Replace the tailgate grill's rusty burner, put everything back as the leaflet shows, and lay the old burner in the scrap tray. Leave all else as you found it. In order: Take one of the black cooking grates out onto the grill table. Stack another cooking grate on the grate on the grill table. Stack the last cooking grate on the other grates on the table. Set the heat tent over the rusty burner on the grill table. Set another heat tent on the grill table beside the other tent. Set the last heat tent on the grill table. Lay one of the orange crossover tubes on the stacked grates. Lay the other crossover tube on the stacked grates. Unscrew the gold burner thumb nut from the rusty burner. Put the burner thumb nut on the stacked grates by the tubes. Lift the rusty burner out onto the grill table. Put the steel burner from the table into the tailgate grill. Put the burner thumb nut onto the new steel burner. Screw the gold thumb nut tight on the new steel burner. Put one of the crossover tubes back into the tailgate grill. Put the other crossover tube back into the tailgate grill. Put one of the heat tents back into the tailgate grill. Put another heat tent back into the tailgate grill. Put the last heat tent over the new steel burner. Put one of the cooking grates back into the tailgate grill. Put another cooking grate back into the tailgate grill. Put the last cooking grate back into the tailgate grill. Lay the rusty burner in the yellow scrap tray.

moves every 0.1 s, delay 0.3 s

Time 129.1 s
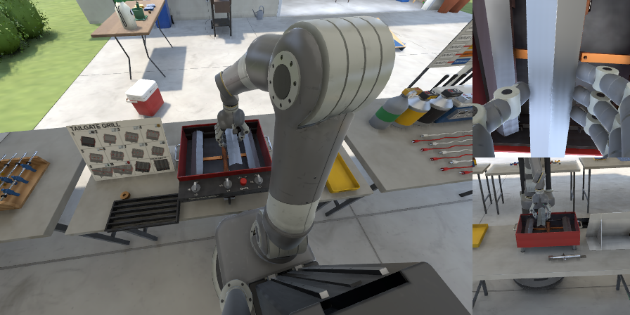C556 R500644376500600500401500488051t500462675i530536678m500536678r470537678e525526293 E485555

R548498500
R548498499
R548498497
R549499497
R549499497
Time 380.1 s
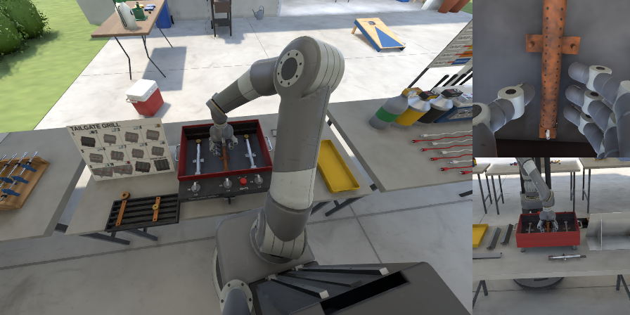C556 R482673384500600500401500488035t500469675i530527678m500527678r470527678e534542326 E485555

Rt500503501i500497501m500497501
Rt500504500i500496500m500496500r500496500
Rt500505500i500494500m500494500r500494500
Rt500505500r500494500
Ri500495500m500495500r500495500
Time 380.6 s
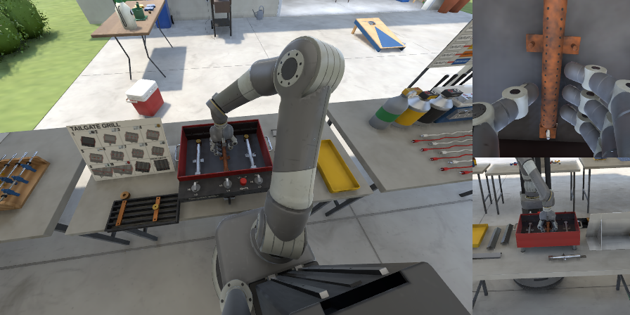C556 R482673384500600500401500488027t500473676i530523678m500523678r470523678e534542326 E485555

Rt500499500i500494500m500495500r500498500
Rt500508497i500495498m500495498r500495498
Rt500521491i500489495m500489495r500488495
Rt500533484i500484493m500484493r500482493
Rt500534483i500482493m500483493r500482493
Ri500482493m500483493r500482493
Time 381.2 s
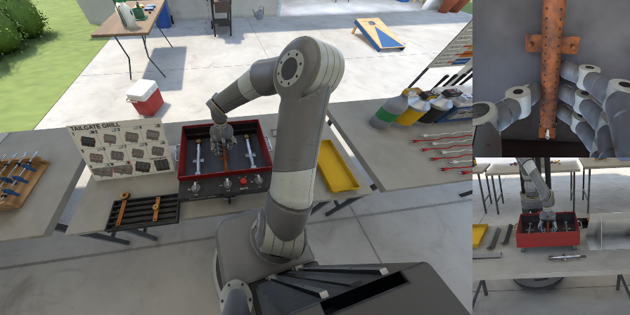C556 R482673384500600500401500488017t500477675i530517678m500517678r470517678e534542326 E485555

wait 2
R500498500
R500496499502500501500
R500495499
R501495499502500500500
R500496499502500500500
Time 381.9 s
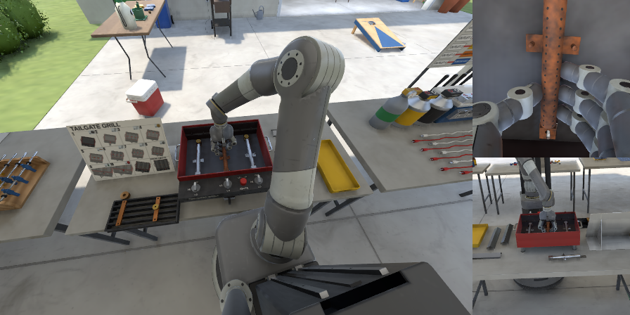C556 R482672383500600501401500488015t500478675i530517678m500517678r470517678e534541325 E485555

R500496499502500500500
R500496499502500500500
R499497499502500500500
hold
R500499500
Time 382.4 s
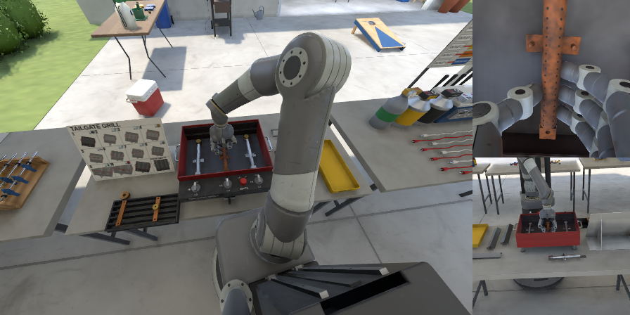C556 R482670383499600505401500488015t500478675i530517678m500517678r470517678e533539322 E485555

hold
hold
R500498501501500500500
R500498503
R499498505
R499499507
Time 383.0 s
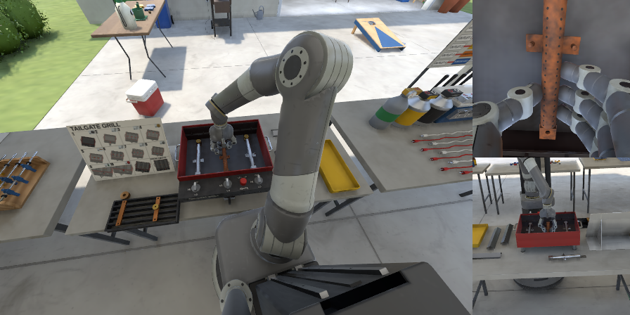C556 R482670383499600507401500488015t500478675i530517678m500517678r470517678e533538321 E485555

R499499508
R499499507
R500499505
hold
R500499500
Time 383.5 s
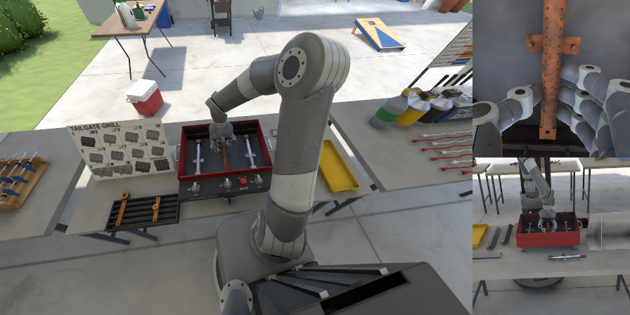C556 R482669387499600507401500488015t500478675i530517678m500517678r470517678e533539323 E485555

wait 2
R500498500499500500500
R500497500498500500500
R500497501497500500500
R500498501497500500500
hold
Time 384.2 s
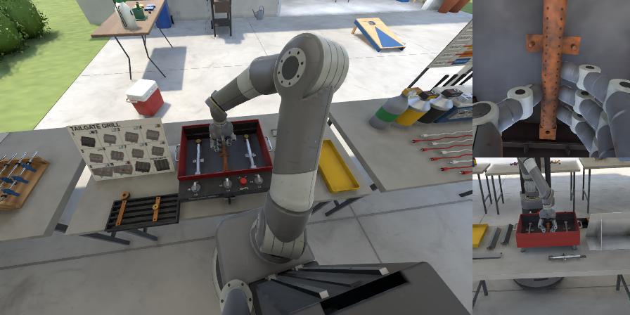C556 R482669388499600507401500488015t500478675i530517678m500517678r470517678e533539323 E485555

hold
hold
R500496500498500500500
R500494499497500499500
R501492499497500499500
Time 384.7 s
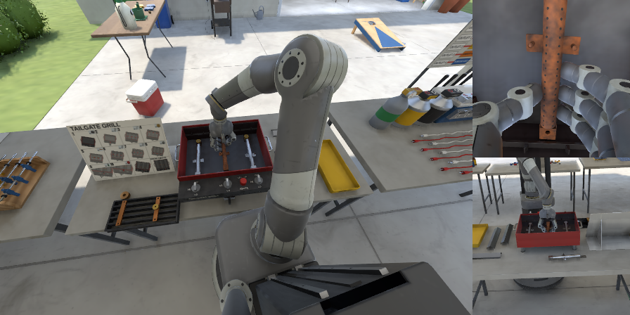C556 R482668388499600504401500488015t500478675i530517678m500517678r470517678e533540324 E485555

R501491497497500500500
R501488497
R500485497
R500484497
R501482497
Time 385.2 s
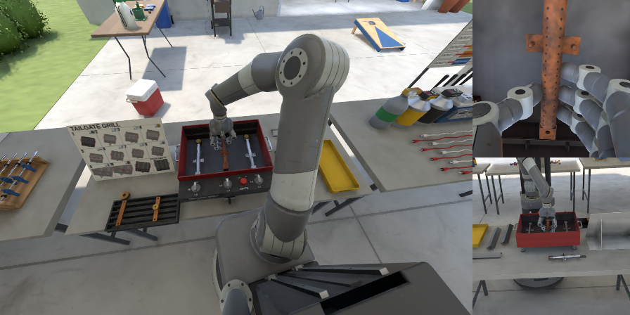C556 R482664387500600500401500488015t500478675i530517678m500517678r470517678e534539323 E485555

R501477498
R500471499
R499469499e502493487
R502471501
R513480514
